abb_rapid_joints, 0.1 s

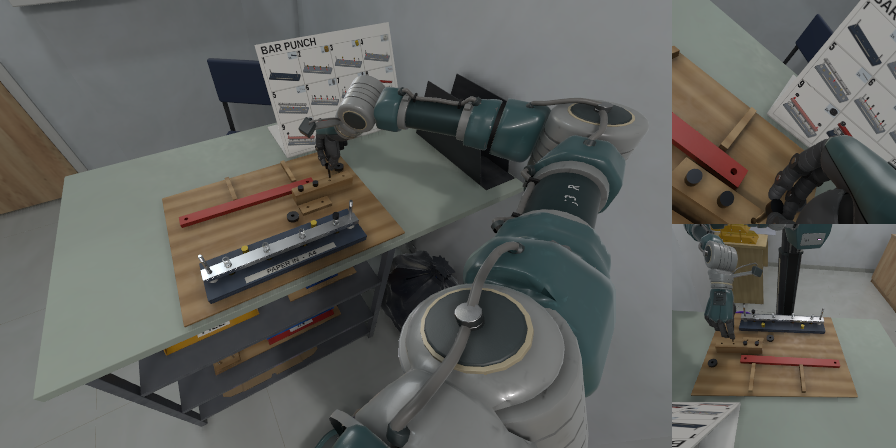R joints 58 89 -64 101 65 -54 41, 503 -486 896, 0 0 -100, 94 -35 0, 2, tips 16 39 123, 24 62 125, 6 50 123, -10 41 57, -21 41 52. Torso joints 630. Base. Camera 104 -64 1348, 43 -48 -76, -75 -67 0
MoveAbsJ [57.8,89.5,-63.9,101.2,65.1,-53.8,40.7], vmax, fine, tool0;
g_MoveTo 2.4;
Set_thumb [15.9,38.8,122.5];
Set_index [24.0,62.4,125.3];
Set_middle [6.1,50.1,123.2];
Set_ring [-9.5,40.6,57.5];
Set_little [-21.3,40.6,52.3];
Set_torso [630.4];
Set_base [0.0,0.0,0.0];

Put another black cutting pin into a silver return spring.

MoveAbsJ [57.9,89.4,-63.6,101.1,65.3,-54.2,40.5], vmax, fine, tool0;
g_MoveTo 0.0;
Set_thumb [15.1,44.7,120.4];
Set_index [22.3,54.2,122.9];
Set_middle [5.7,50.4,123.7];
Set_ring [-10.0,41.4,56.3];
Set_little [-21.2,41.1,51.2];
Set_base [0.1,0.0,0.0];
